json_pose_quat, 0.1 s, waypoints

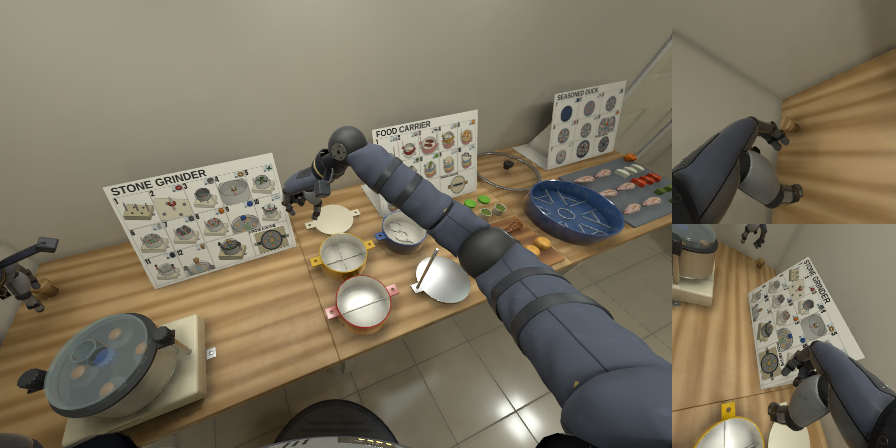R 561 83 217, 0 0 -100, 27 96 0, 27, tips 14 18 124, 15 75 126, 6 44 74, -10 40 66, -22 40 60. L 380 686 134, -14 11 -98, -64 -77 0, 58, tips 15 -10 125, 24 -83 126, 6 -83 126, -10 -40 66, -21 -39 59. Base. Head 0 49. Camera 128 0 670, 66 0 -75, 0 -100 0
{"right": {"position": [0.561, 0.083, 0.217], "rotation": [0.001, -0.136, -0.991, 0.002], "gripper": 0.027, "thumb": [0.014, 0.018, 0.124], "index": [0.015, 0.075, 0.126], "middle": [0.006, 0.044, 0.074], "ring": [-0.010, 0.040, 0.066], "little": [-0.022, 0.040, 0.060]}, "left": {"position": [0.380, 0.686, 0.134], "rotation": [0.028, -0.937, 0.338, 0.083], "gripper": 0.058, "thumb": [0.015, -0.010, 0.125], "index": [0.024, -0.083, 0.126], "middle": [0.006, -0.083, 0.126], "ring": [-0.010, -0.040, 0.066], "little": [-0.021, -0.039, 0.059]}, "base": [0.000, 0.000, 0.000], "head": [0.001, 0.849]}

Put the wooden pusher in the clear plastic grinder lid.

{"right": {"rotation": [0.001, -0.139, -0.990, 0.002], "gripper": 0.026, "thumb": [0.014, 0.017, 0.124], "ring": [-0.010, 0.040, 0.065], "little": [-0.022, 0.040, 0.059]}, "left": {"position": [0.385, 0.695, 0.131], "rotation": [0.031, -0.934, 0.345, 0.082], "gripper": 0.059, "middle": [0.006, -0.084, 0.126], "ring": [-0.010, -0.039, 0.065], "little": [-0.021, -0.039, 0.058]}, "base": [0.000, 0.000, -0.001], "head": [-0.001, 0.848]}
